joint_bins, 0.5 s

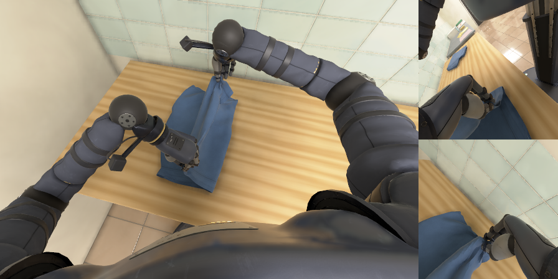R joints 68 34 -66 102 -142 93 -109, 601 -145 994, 0 0 -100, 97 -24 0, 0, tips 16 36 124, 22 49 125, 3 46 125, -12 47 122, -28 49 109. L joints 37 26 -50 125 79 -93 -39, 307 20 940, 0 0 -100, 46 89 0, 0, tips 12 -39 124, 22 -49 125, 5 -52 127, -13 -48 122, -28 -49 109. Torso joints 721. Base. Head -11 60. Camera 115 -13 1415, 49 -10 -87, -20 -98 0

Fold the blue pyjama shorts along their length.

127 105 117 102 118 116 129 0 128 128 128 128 128 128 128 128 128 128 128 128 128 128 128 121 144 135 121 134 132 105 0 128 128 128 128 128 128 128 128 128 128 128 128 128 128 128 128 128 128 128 128 128
